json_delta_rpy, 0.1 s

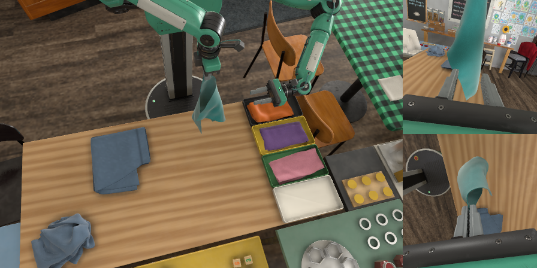R 505 -4 518, 0 0 -100, 100 -1 0, 2. L 511 219 301, -1 -100 -2, -100 1 2, 40. Base. Camera 1044 -190 1293, -39 13 -91, 25 97 3

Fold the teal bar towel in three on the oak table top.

{"left": {"position": {"x": -0.3, "y": -2.3, "z": -5.4}, "rotation": {"roll": -3.5, "pitch": -0.2, "yaw": 0.0}}}
